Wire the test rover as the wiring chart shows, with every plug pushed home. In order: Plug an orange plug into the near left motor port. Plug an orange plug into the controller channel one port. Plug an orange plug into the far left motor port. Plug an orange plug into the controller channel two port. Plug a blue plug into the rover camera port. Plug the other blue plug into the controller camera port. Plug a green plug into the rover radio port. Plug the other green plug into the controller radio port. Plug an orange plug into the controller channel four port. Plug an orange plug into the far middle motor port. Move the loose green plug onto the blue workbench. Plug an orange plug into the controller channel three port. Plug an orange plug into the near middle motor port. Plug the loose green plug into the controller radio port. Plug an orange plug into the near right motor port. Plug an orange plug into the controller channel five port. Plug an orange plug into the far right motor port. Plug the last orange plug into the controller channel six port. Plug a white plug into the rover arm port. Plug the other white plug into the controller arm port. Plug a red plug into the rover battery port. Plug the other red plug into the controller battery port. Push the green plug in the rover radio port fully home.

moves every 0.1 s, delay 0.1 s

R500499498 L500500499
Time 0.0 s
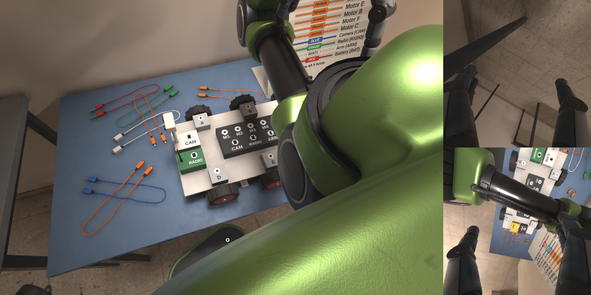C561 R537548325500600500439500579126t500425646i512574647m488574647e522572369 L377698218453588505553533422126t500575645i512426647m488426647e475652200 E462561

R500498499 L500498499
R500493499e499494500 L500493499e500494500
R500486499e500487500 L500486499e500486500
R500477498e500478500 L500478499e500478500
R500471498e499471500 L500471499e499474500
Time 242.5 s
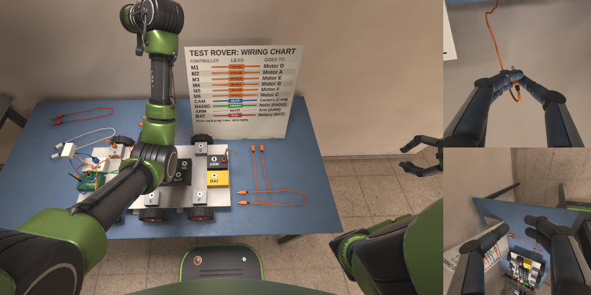C560 R636641321480589540507542410025t500478645i512520647m488520646e584651258 L440601414484567572403475501000t500510645i512501643m488487647e455627311 E499560

hold
hold
hold
L499499499
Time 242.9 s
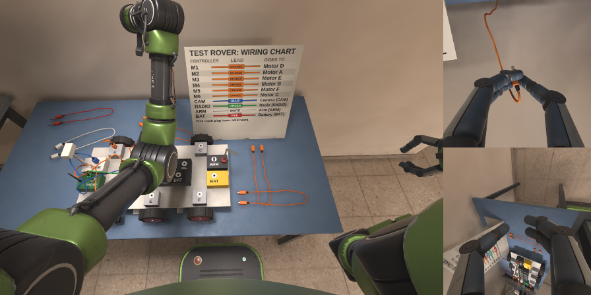C560 R636641321481589540507542410025t500478645i512520647m488520646e584651258 L440601414484567572403475501000t500510645i512501643m488487647e455627311 E499560

L499503495
L497519478502501500500
L494537458503503501500
L492549441505504501500
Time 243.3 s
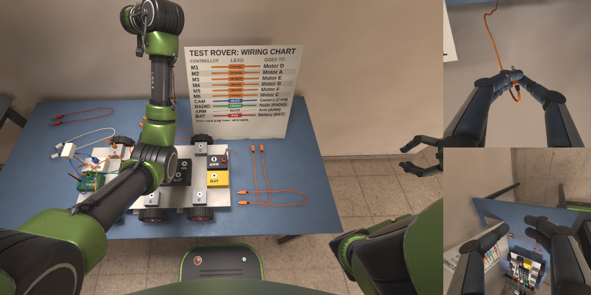C560 R636641321480589540507542410025t500478645i512520647m488520646e584651257 L440604410484567573403475501000t500510645i512501643m488487647e454633305 E499560

L490552432506504501500
L490550427507503501500t500490496i500501500
L490549425506502501500t500487494i500503499m500519491
L491546423505501500500t500485493i500505498m500521490
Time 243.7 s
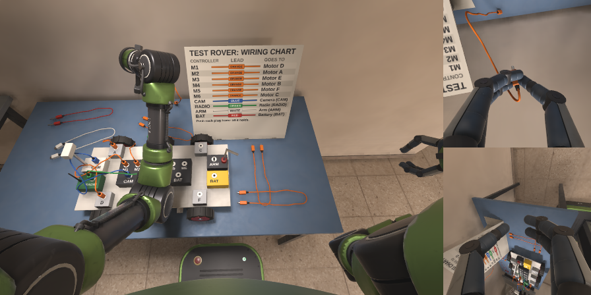C560 R636641321480589540507542410025t500478645i512520647m488520646e584651258 L437621390486561578404474504000t500510645i512501643m488487647e450650278 E499560

L491544422503499499500t500483491i500506496m500523488
L491541422501497497500t500481489i500508495m500525487
L491540424498494497500t500478488i500509495m500527486
L491541427495492496500t500479489
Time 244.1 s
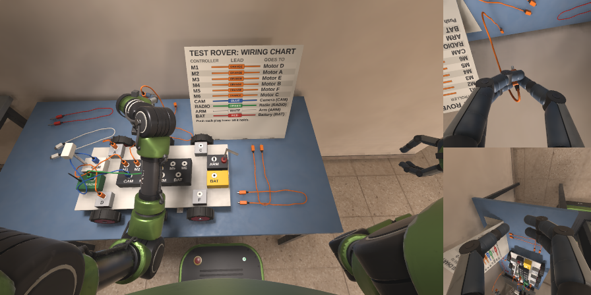C560 R636641322480589540507542410025t500478645i512520647m488520646e584651258 L435633368486559580403474502000t500509644i512503642m488487647e446656255 E499560

L491545431493490496500
L491552437490490497500
L491558445489490498500
L494561460489492499500
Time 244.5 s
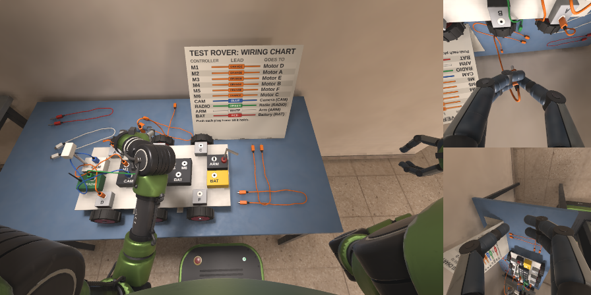C560 R636641322480589540507542410025t500478645i512520647m488520646e584651258 L432648346482564575403478495000t500508644i512504641m488487647e440656231 E499560

L497559474492493499500
L499550486495495500500t500482491i500506497m500526487
L499540493t500488495i500501499m500522490
L500528497t500494498i500497501m500517492
